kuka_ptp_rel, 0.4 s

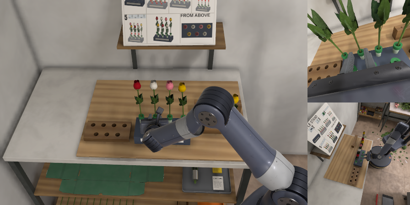R joints -22 54 84 89 -53 -49, 660 51 956, 68 -58 -44, -64 -76 1, 28. Torso joints 529. Base. Camera -80 624 2014, 55 -42 -72, -65 -76 -5

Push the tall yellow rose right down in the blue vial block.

PTP_REL {A1 0.06, A2 -0.50, A3 1.70, A4 -1.28, A5 -0.48, A6 1.90}
